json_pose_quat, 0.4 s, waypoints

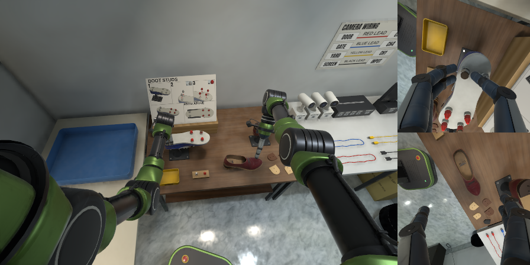R 672 -116 1065, 0 0 -100, 100 0 0, 126, tips 0 -75 146, 12 74 147, -12 74 147. L 627 351 965, -4 -2 -100, 83 56 -4, 25, tips 0 22 146, 12 -21 147, -12 -21 147. Base. Camera 107 22 1817, 58 17 -80, 28 -96 0
{"right": {"position": [0.672, -0.116, 1.065], "rotation": [0.001, -0.707, -0.707, 0.001], "gripper": 0.126, "thumb": [0.000, -0.075, 0.146], "index": [0.012, 0.074, 0.147], "middle": [-0.012, 0.074, 0.147]}, "left": {"position": [0.627, 0.351, 0.965], "rotation": [0.011, -0.471, -0.882, 0.018], "gripper": 0.025, "thumb": [0.000, 0.022, 0.146], "index": [0.012, -0.021, 0.147], "middle": [-0.012, -0.021, 0.147]}, "base": [0.000, 0.000, 0.000]}

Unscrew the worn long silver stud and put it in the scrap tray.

{"left": {"position": [0.628, 0.353, 0.965], "rotation": [0.006, -0.515, -0.857, 0.013], "thumb": [0.000, 0.021, 0.146], "index": [0.012, -0.020, 0.146], "middle": [-0.012, -0.021, 0.146]}}
